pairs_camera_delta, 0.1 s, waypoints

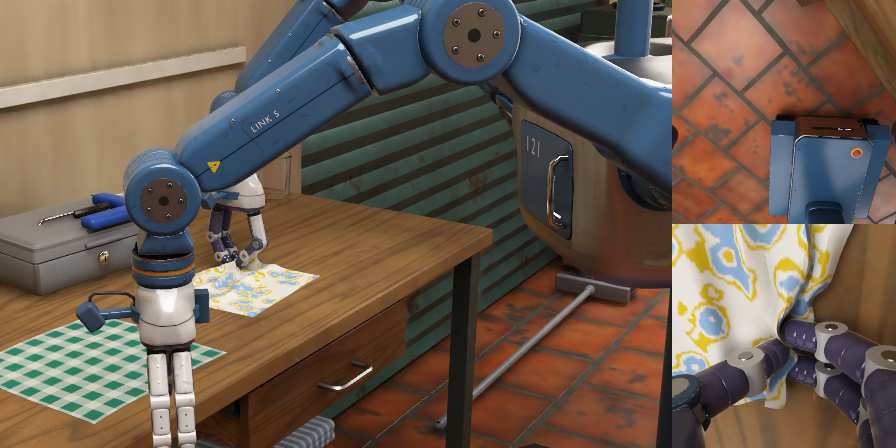R -154 59 1696, -2 96 29, -83 -18 52, 0, tips 0 -5 140, 12 7 144, -12 7 144. L -166 193 1066, -1 96 29, -22 -29 93, 126, tips 0 75 145, 12 -74 147, -12 -74 147. Camera 567, 1 -96 -29

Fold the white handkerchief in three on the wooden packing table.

R: position x=+0 y=+0 z=+0 rotation rx=+0.2 ry=+0.7 rz=+0.1 grip=+5 thumb thumb_x=+0 thumb_y=-7 thumb_z=+4 index index_x=+0 index_y=+3 index_z=+2 middle middle_x=+0 middle_y=+4 middle_z=+2 | L: position x=+0 y=+0 z=+0 rotation rx=+0.0 ry=+0.0 rz=+0.1
